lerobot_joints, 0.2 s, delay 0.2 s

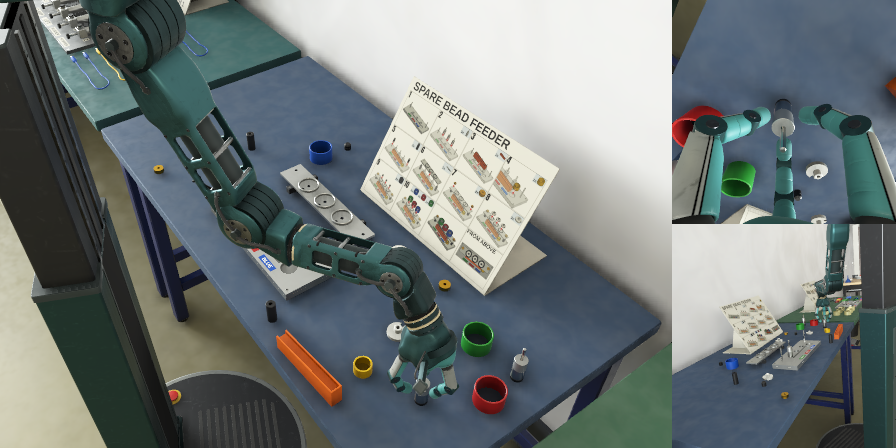R joints 35 20 72 -15 -54 -156, 453 -295 57, 0 0 -100, -58 82 0, 37, tips 0 -26 152, 24 14 152, -23 13 152. Torso joints 811. Base. Camera 187 -930 1078, 13 72 -69, 98 -20 -1
{"j1.pos": 35.4, "j2.pos": 19.5, "j3.pos": 72.1, "j4.pos": -15.3, "j5.pos": -54.5, "j6.pos": -156.0, "grip.pos": 25, "thumb_x.pos": 0.0, "thumb_y.pos": -25.9, "thumb_z.pos": 152.4, "index_x.pos": 23.7, "index_y.pos": 13.7, "index_z.pos": 152.2, "middle_x.pos": -23.2, "middle_y.pos": 13.4, "middle_z.pos": 152.5, "t1.pos": 811.5, "forward.pos": 0.0, "left.pos": 0.0, "turn_left.pos": 0.0}

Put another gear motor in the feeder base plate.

{"j1.pos": 35.5, "j2.pos": 19.6, "j3.pos": 69.8, "j4.pos": -15.8, "j5.pos": -52.1, "j6.pos": -155.2, "grip.pos": 15, "thumb_x.pos": 0.0, "thumb_y.pos": -17.8, "thumb_z.pos": 152.4, "index_x.pos": 17.5, "index_y.pos": 10.4, "index_z.pos": 152.3, "middle_x.pos": -16.9, "middle_y.pos": 9.0, "middle_z.pos": 152.5, "t1.pos": 811.5, "forward.pos": 0.0, "left.pos": 0.0, "turn_left.pos": 0.0}
